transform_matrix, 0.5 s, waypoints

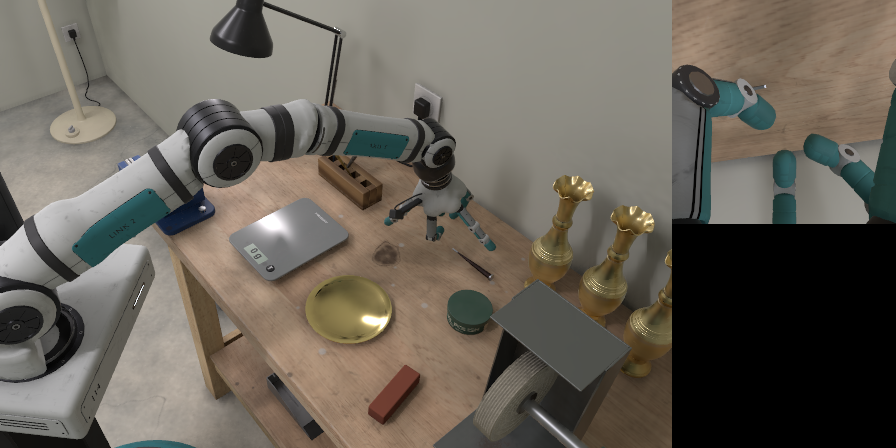R 688 474 75, 21 21 -96, 31 91 27, 30, tips 0 -23 132, 111 -36 131, 13 19 133, -13 19 133, -111 -36 131. Camera 574 -495 986, -9 72 -69, 99 11 0
matrix: -0.926 0.314 0.209 0.688 0.356 0.911 0.209 0.474 -0.125 0.268 -0.955 0.075; gripper: 0.030; thumb: 0.000 -0.023 0.132; index: 0.111 -0.036 0.131; middle: 0.013 0.019 0.133; ring: -0.013 0.019 0.133; little: -0.111 -0.036 0.131

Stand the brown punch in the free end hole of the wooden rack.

matrix: -0.667 0.712 0.220 0.761 0.745 0.638 0.192 0.419 -0.004 0.292 -0.956 0.033; index: 0.114 -0.037 0.128; little: -0.114 -0.037 0.128
